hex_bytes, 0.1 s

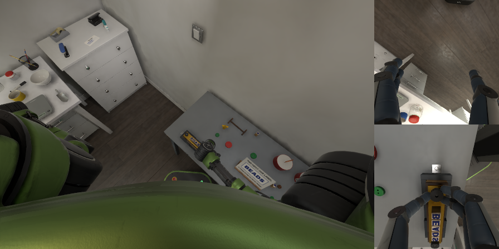R 123 963 216, -1 100 -1, -60 -1 -80, 16, tips 0 -19 145, 12 16 146, -12 14 146. L -720 767 216, 0 100 0, -8 0 -100, 126, tips 0 75 145, 12 -74 147, -12 -74 147. Base. Camera 1029, 0 92 39, 100 0 0

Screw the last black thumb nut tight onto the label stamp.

7FA8057FF7FE801A6DFDE800800800800800800800800800800800800800800800000800800800800800800800800800800800800
